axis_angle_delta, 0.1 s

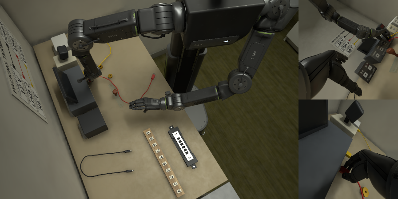R -49 -576 47, 8 -6 -100, -97 -23 -6, 11, tips 11 25 105, 20 48 105, 5 50 104, -9 36 47, -18 35 43. L 219 -334 144, 5 -74 -67, 20 67 -72, 81, tips 13 10 103, 18 -89 104, 3 -90 105, -11 -90 102, -24 -88 86. Base. Camera 663 -358 1198, -41 7 -91, 16 99 1

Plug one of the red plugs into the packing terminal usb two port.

right position: 0.1 -0.2 0.0; rotation: -0.22 -0.14 -0.97 0.1; gripper: 0.0; thumb: 0.3 2.3 -0.8; index: -0.2 -1.2 -0.5; middle: 0.0 -0.8 -0.4; ring: 0.0 -0.1 0.0; little: 0.0 0.0 0.0
left position: 0.0 0.0 0.0; thumb: 0.0 0.0 0.0; index: 0.0 0.0 0.0; middle: 0.0 0.0 0.0
base: 0.0 0.0 0.0
